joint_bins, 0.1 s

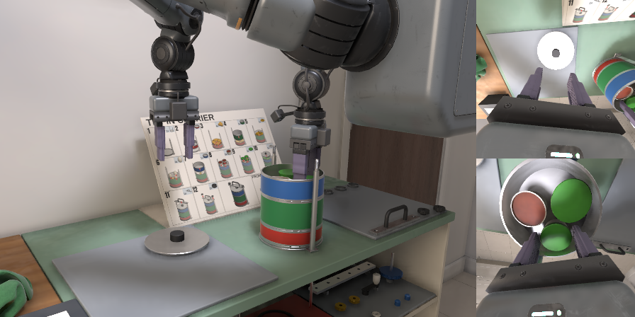R joints 106 4 -107 126 -68 3 9, 273 10 157, 0 0 -100, 37 -93 0, 65. L joints 120 51 -121 121 -74 12 -38, 419 266 217, 0 0 -100, -25 -97 0, 50. Torso joints 483. Base. Camera -370 693 414, 78 -59 -23, -60 -80 1

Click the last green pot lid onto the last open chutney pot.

131 130 132 130 126 133 129 176 128 128 128 128 128 128 128 136 128 128 128 128
